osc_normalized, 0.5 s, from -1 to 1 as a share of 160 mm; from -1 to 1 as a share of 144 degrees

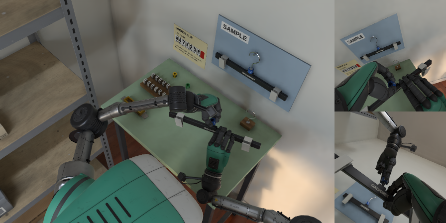R 536 -32 203, 100 8 4, -5 12 99, 18, tips 14 21 124, 20 54 126, 4 55 126, -13 53 122, -27 51 110. L 538 4 243, 3 -29 -96, -99 15 -8, 11, tips 15 -31 124, 24 -55 125, 7 -59 125, -10 -43 56, -22 -42 51. Base. Camera -115 -176 1144, 54 29 -79, 48 -88 0

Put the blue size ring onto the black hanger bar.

[0.000, 0.000, 0.000, 0.000, 0.000, 0.000, 0.93, 0.000, 0.000, 0.000, 0.000, 0.000, 0.000, 0.000, 0.000, 0.000, 0.000, 0.000, 0.000, -0.008, 0.002, 0.001, 0.005, -0.026, -0.033, 0.087, 0.002, 0.000, 1.00, 0.000, 0.000, 0.000, 0.000, 0.000, 0.000, 0.000, 0.000, 0.000, 0.000, 0.000, 0.000, 0.000, 0.000, 0.000, 0.000, 0.000, 0.000]
